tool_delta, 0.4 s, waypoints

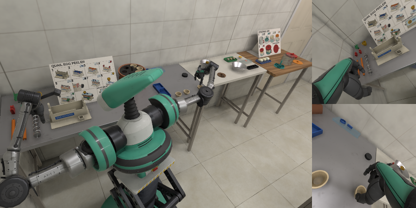R 422 842 1366, 0 100 -1, -38 0 92, 40, tips 15 9 124, 16 85 125, 6 44 74, -10 40 66, -22 39 60. L -493 684 682, 0 100 0, 61 0 -79, 30, tips 15 -16 124, 15 -77 126, 7 -44 74, -10 -40 66, -21 -39 59. Base. Camera 920, 5 63 77, 100 -9 0

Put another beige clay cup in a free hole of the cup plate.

R466488523500500509501t500500500i500500500m500499499r500500500l500500500 L500500500500500500501t500500500i500500500m500500500r500501500l499500500 B500500500
